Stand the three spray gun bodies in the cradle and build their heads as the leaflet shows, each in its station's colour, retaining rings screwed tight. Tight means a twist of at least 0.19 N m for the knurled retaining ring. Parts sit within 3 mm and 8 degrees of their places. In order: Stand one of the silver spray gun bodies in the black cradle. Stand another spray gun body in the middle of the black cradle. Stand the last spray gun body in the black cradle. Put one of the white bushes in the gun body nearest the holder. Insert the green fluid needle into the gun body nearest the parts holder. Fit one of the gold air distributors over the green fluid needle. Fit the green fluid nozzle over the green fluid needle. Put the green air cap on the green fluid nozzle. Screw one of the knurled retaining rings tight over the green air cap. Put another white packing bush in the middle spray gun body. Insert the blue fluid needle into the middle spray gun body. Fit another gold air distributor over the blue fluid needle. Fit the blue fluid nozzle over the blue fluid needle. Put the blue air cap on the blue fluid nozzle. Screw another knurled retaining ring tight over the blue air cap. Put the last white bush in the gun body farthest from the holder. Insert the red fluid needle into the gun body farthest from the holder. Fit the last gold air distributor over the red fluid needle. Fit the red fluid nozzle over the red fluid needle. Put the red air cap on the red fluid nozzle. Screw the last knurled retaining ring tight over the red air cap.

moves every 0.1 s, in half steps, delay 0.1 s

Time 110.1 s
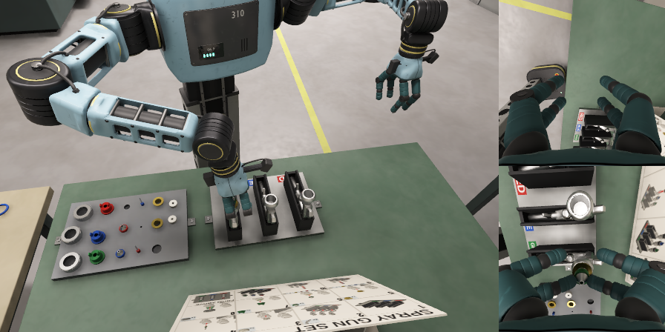C550 R498645343520598503513500401035t518474610i519525609m481514603r481485603e412578357 L603626416502600492531491405049t519533631i519467631m481467631r481533631e598578497

R489478499500502500500m500507504r500493504
R465470494501504499500m500509506r500492506
R436470485500508497500r500492505
R405482475500512497500
R386496471500516497500m500503502
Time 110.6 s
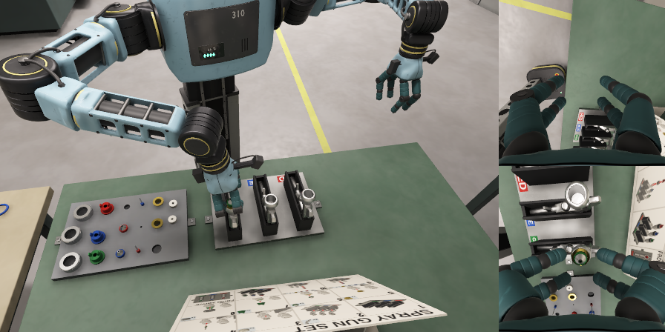C550 R491640342521598502510500400035t518474610i519525609m481523608r481477609e407577358 L603626416502600492531491405049t519533631i519467631m481467631r481533631e598578497

R377510470500518497500r500499501
R376520469500518497500e405514553
R377530470500518497500e412514557
R379538469500518497500e423514558
R380542470500518497500
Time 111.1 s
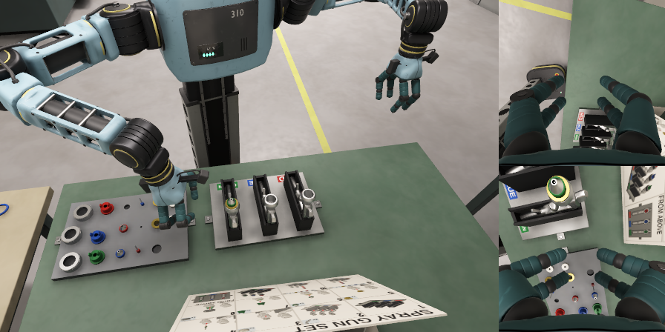C550 R465644335525597499497500400035t518474610i519525609m481525610r481475610e386579368 L603626416502600492531491405049t519533631i519467631m481467631r481533631e598577497

R381544472500516497500
R381546472500516497500
R383546471499518496500
R384546472497518497500
R384546472497518497500
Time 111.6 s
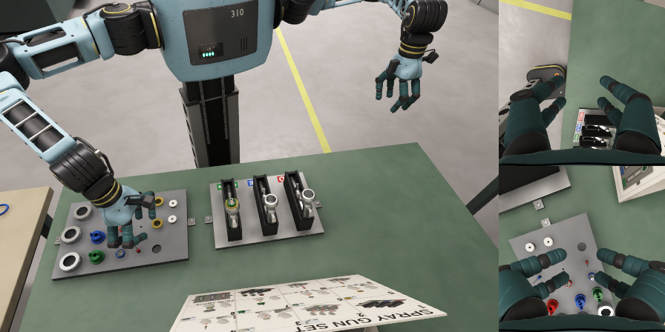C550 R440654328528596496484500401035t518474610i519525609m481525610r481475610e372583381 L603626416502600492531491405049t519533631i519467631m481467631r481533631e598577497

R384546472499516499500
R387550472500516497500
R402558475499514499500
R422564481499512499500
R451556490
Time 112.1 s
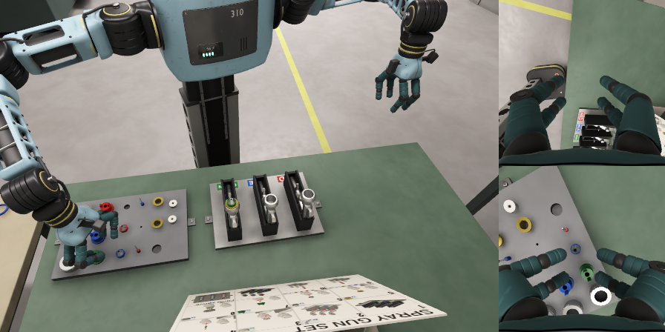C550 R416665322529595492472501404035t518474610i519525609m481525610r481475610e367584389 L603626416502600492531491405049t519533631i519467631m481467631r481533631e598577497

R476542497
R493524501499502501500
hold
hold
hold
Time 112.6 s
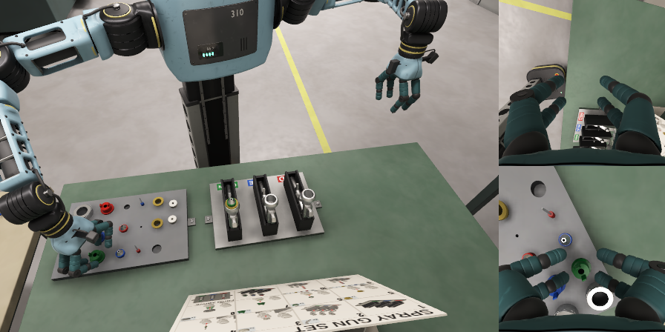C550 R412672321529595491470500405035t518474610i519525609m481525610r481475610e368585388 L603626416502600492531491405049t519533631i519467631m481467631r481533631e598577497

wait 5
R501498501
hold
hold
R500506503
R500514503
R500524503
